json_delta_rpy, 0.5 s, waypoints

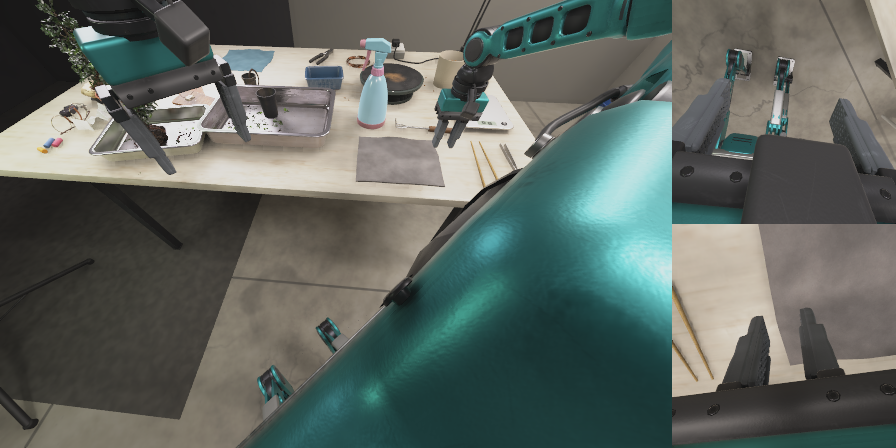R 311 -605 69, 0 0 -100, 69 72 0, 30. L 402 -76 256, 0 0 -100, 0 -100 0, 94. Camera 95 -46 442, 43 -36 -83, -64 -77 0

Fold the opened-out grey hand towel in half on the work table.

{"right": {"position": {"x": -6.0, "y": 1.1, "z": -51.3}, "rotation": {"roll": 0.0, "pitch": 0.0, "yaw": -1.0}}, "left": {"position": {"x": 0.1, "y": 0.0, "z": -0.1}}}
